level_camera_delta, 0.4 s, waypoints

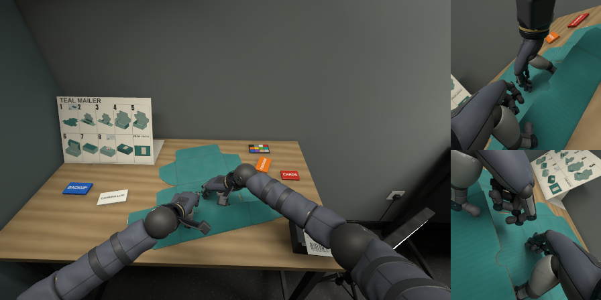R -36 645 472, -1 100 1, -83 -2 55, 80, tips 15 0 124, 21 95 125, 4 95 125, -12 95 122, -27 94 107. L -106 613 400, 5 98 20, -22 21 -95, 24, tips 16 -20 106, 17 -73 107, 6 -44 74, -10 -40 66, -22 -39 60. Base. Camera 1522, 0 64 77, 100 0 0

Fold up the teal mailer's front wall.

R506515499500500500516t500485498i500511499m500519499r500511500l500509495 L505489481509500498497t499497499i499500500m500500500r500500500l500500500 B500500499
